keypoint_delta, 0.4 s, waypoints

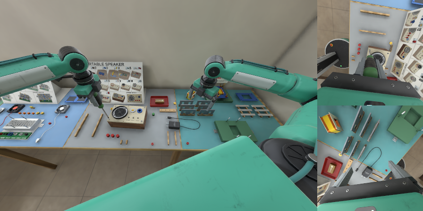R 222 426 397, 0 100 0, 64 0 -77, 110. L -299 378 357, -4 100 0, 6 0 100, 29. Base. Head -20 49. Camera 610, 0 75 66, 100 0 0

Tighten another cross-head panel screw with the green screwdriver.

R500500500499500499501499501 L500502500498500471502500529 B500499500 E500500
